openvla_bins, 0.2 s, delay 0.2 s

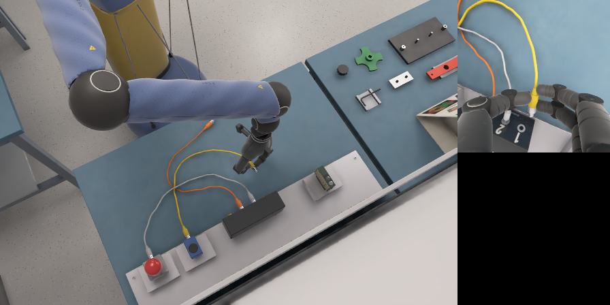R 71 41 1262, -12 50 86, 72 -56 42, 6, tips 0 -15 157, 15 13 159, -15 14 160. Camera 1274, 1 -34 -94

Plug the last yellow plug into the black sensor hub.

136 144 131 124 126 142 0 128 128 128 128 128 128 128 128 128
